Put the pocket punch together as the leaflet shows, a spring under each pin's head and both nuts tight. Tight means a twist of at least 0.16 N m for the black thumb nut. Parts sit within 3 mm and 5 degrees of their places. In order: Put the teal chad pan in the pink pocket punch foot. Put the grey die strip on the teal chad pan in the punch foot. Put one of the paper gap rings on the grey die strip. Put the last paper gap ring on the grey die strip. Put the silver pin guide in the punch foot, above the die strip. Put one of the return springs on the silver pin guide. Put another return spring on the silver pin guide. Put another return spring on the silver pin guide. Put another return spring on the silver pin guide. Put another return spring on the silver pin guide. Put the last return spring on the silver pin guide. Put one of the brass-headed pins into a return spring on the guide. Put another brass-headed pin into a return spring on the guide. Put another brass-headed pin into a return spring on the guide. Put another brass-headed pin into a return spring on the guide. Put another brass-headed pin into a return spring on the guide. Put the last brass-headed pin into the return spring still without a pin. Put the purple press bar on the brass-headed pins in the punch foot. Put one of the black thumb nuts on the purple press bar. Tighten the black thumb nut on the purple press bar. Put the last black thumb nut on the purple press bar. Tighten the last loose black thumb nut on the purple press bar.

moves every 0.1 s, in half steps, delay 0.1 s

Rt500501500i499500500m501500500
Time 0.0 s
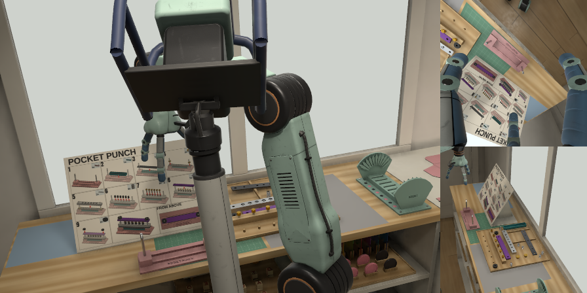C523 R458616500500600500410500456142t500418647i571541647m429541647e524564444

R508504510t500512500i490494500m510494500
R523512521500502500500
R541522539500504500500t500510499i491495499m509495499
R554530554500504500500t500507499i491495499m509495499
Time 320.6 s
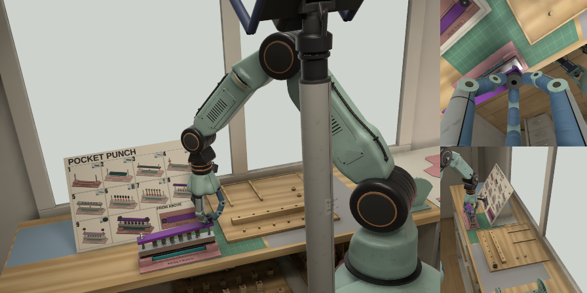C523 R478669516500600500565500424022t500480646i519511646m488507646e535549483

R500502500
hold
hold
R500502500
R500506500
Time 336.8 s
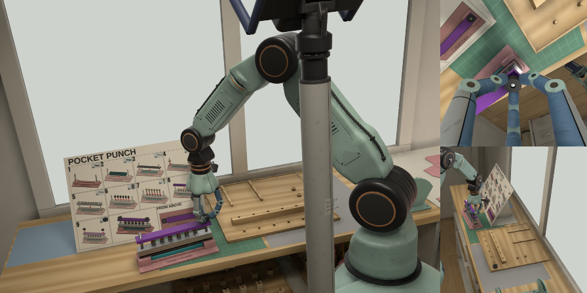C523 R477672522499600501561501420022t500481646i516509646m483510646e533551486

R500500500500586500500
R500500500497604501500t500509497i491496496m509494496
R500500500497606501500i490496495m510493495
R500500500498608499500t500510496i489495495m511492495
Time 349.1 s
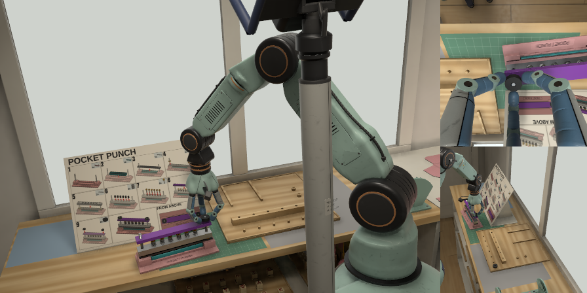C523 R477672522499600500402499519030t500477647i520511646m480512646e533552486

R500500500500392500500
R500500500502392501500
R498500499502390501500
R500500500503392499500
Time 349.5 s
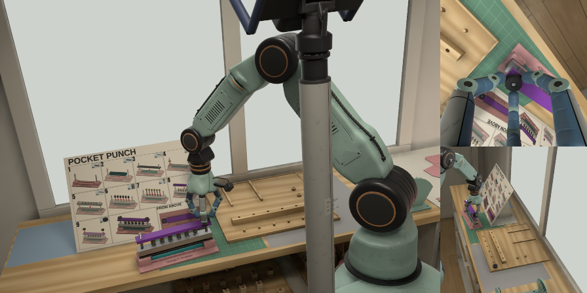C523 R477672522499600500419499441030t500477647i520511646m480512646e533552487

R500500500501392498500
R500500500501394498500
R500500500502394501500
R500500500502392501500
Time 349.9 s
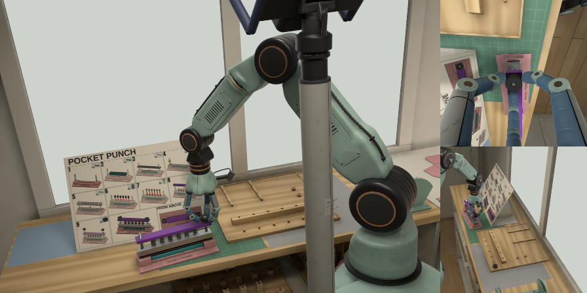C523 R477672522499600500488500401030t500477647i520511646m480512646e532552487

R500500500500392500500
R500500500501394498500
R500500500502422501500
R500500500500466500500
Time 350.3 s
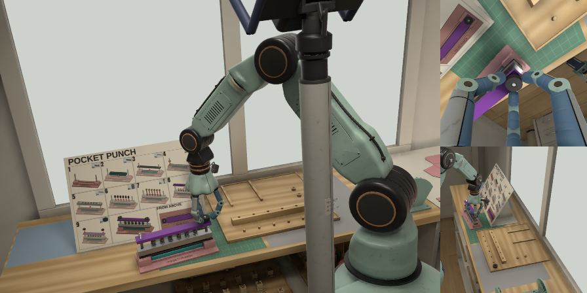C523 R477672522500600500563500422030t500477647i520511646m480512646e532552487

R500500500500492500500
hold
Rt500502499i499500500m501500500
R500500500500502500500t500506499i496498500m504498500
R500500500500504500500
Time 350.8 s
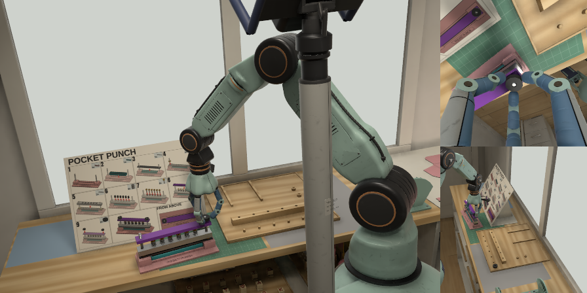C523 R477672521499600500569501428030t500478647i520511646m480512646e532552486

R500500500500506500500t500504500i496498500m504497500
R500500500500506500500t500499500i499500500m504497500
R500500500500532500500t500502499i496498499m503498499
R500500500500574500500t500506497i492496496m506496496
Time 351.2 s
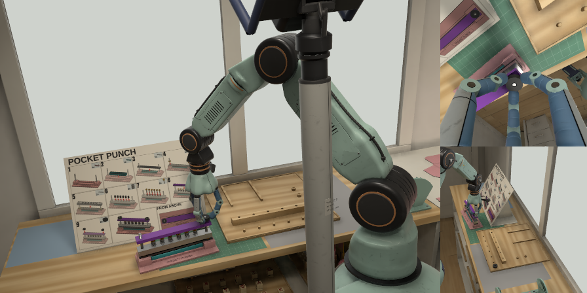C523 R476672522499600500566501425024t500481647i518510647m483510647e532552486

R500500500500600500500t500508497i491495496m507496496
R500500500498606499500
R500500500498608499500t500508497i490495495m508495496
R500500500500606500500t500509497i489495495
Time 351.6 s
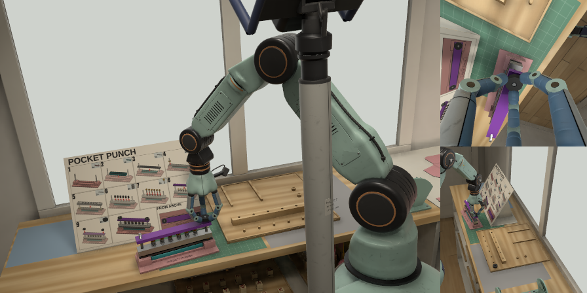C523 R476672522500600500505500400022t500481646i518509647m484509646e532552487

R501500498500608500500t500509496i488494494m509494495
R501500498499606502500
R500500500499608502500i489494495
R498500499500608500500
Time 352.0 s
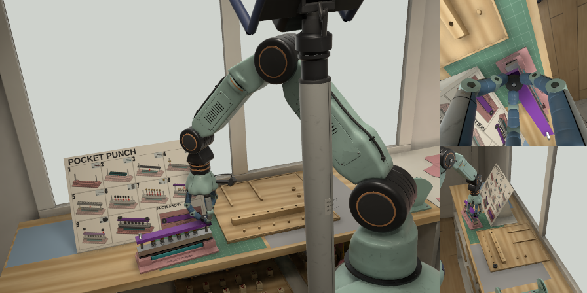C523 R477672522499600500431500428021t500481646i517509646m484509646e532552487

R498500499498608499500
R498500499497608501500
R500500500499608502500
R500500500500608500500
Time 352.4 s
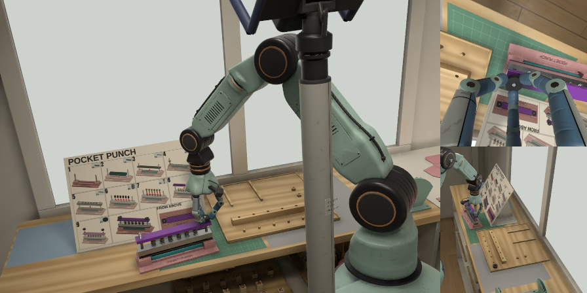C523 R477672522500600500400500501021t500481646i517509646m484508646e532552487

R498500499500608500500
R498500499500608500500
R500500500499610502500
R499500502499608502500
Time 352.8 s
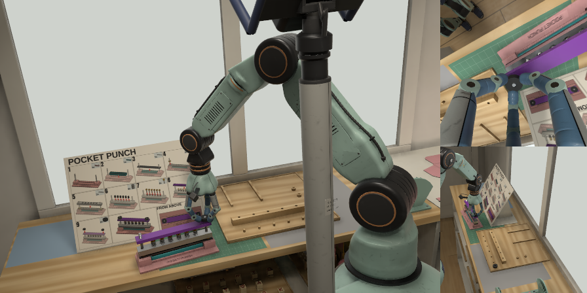C523 R477672522500600500433500574021t500481646i517509646m484509646e532552487

R499500502500606500500i490493495m510496496
R499500502500606500500
R499500502500608500500
R499500502500608500500
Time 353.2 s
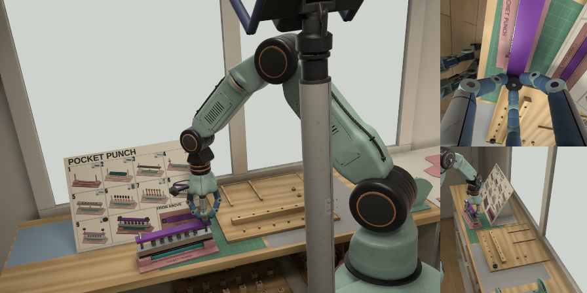C523 R477672521500600500508500600021t500481646i517509646m484509646e532552487

R499500502499606502500
R499500502499606502500
R500500500500606500500
R500500500500608500500
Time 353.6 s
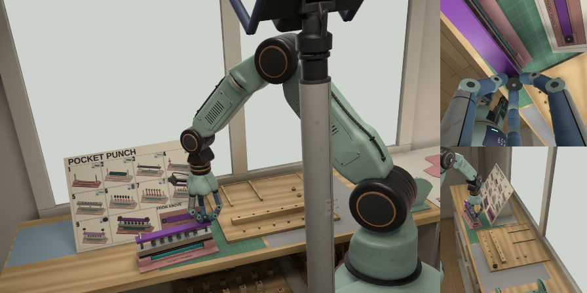C523 R477672521499600500578501563021t500481646i517509646m484509646e532552487

R501500503500608500500
R502500501500608500500
R502500501500580500500
R502500501500534500500
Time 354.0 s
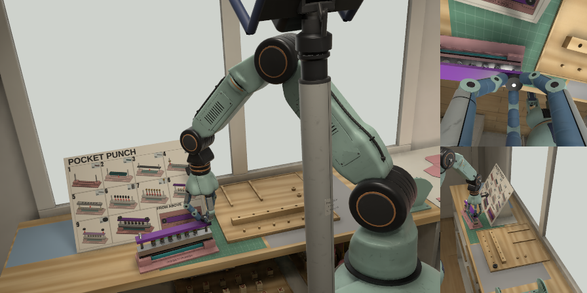C523 R477672521499600500599501485021t500481646i517509646m484509646e532552486

hold
hold
Rt500506497i492496496m506496497
R502500501498496499500t500502499i498499499m502499499
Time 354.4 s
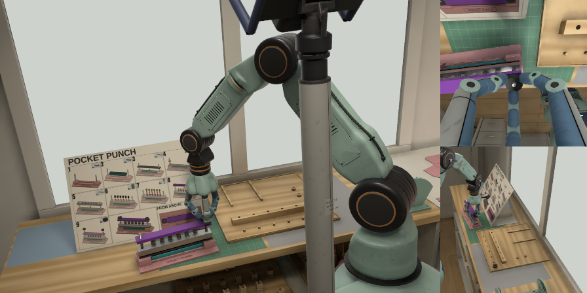C523 R477672521499600501595501470022t500481646i517509646m484509646e532552486

R501498503498484499500t500499500i501501500m499501500
R501498503500448500500t500497500i503502500m497502500
R502500501502412501500
R500500500503394499500
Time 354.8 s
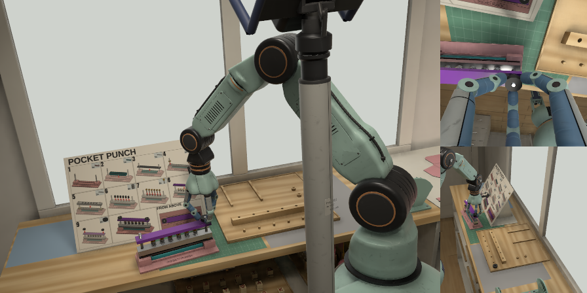C523 R477672522499600500600501497027t500479646i519510647m481510647e532552487

R500500500503390499500t500499500
R500500500500392500500m499501500
R500500500500394500500
R500500500500392500500
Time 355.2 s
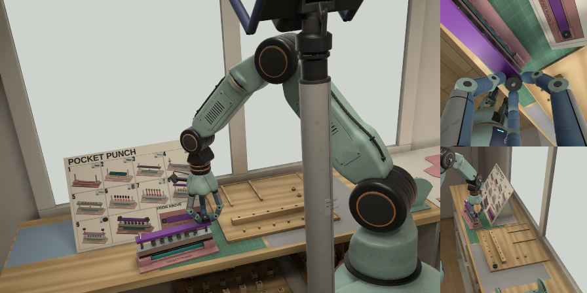C523 R477672522499600500570500571030t500477646i520511647m480511646e532552486

R500500500500392500500i500501500
R500500500502392501500t500499500
R500500500503392499500
R500500500501392498500
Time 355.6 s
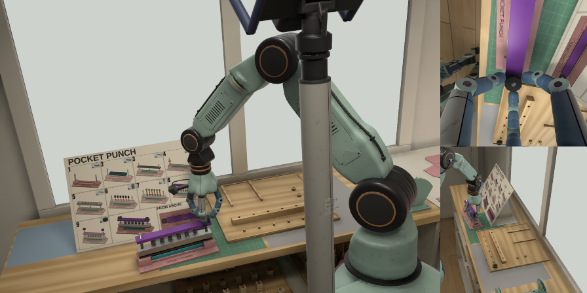C523 R477672522499600501495499600030t500477646i520512647m480511646e533551486

R500500500500394500500
R500500500500392500500
R500500500503390499500
R500500500503392499500
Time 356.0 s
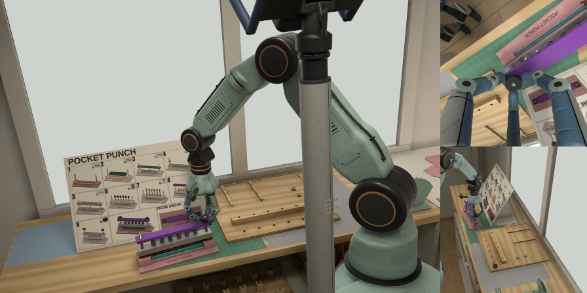C523 R477672522499600501424499565031t500476646i520512647m480511646e533551486

R500500500500392500500
R500500500500394500500
R500500500501394498500
R500500500503392499500
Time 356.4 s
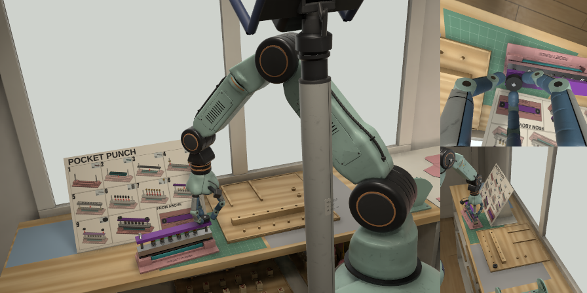C523 R477672522498600500401498488031t500476646i520512647m480511646e533551486

R500500500502392501500
R500500500500392500500
R500500500501394498500
R500500500503394499500
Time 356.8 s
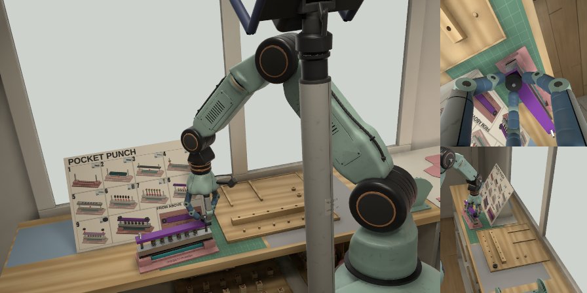C523 R477672522499600500441499419031t500476646i520512647m480511646e533552487

R500500500502392501500
R500500500500394500500
R500500500500394500500
R500500500502392501500
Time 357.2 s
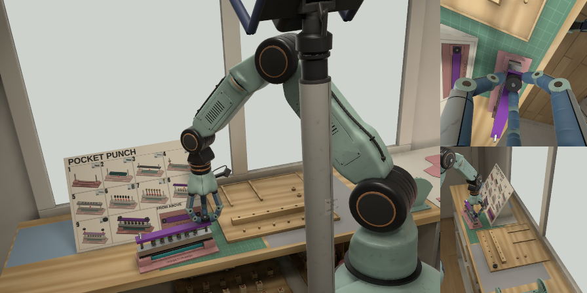C523 R477672522499600500519500402031t500476646i520512647m480511646e532552487

R500500500502402501500
R500500500501444498500
R500500500500482500500
hold
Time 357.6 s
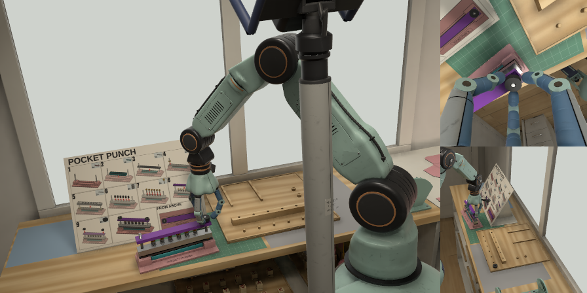C523 R477672522500600500568500427031t500476646i520512647m480511646e532552487

hold
Rt500505500i496497500m504498500
R500500500500502500500
R500500500500504500500t500505500i496497500m504498500
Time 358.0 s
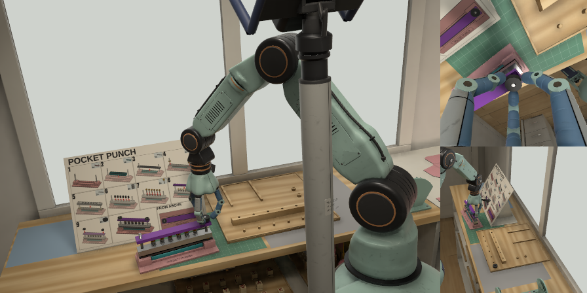C523 R477672522499600500569501427027t500479647i519511647m481511646e533552487

R500500500500506500500t500499500i495497500m499500500
R500500500500516500500t500503499i496498498m504498498
R500500500500554500500t500507497i492496496m508495496
R500500500500590500500
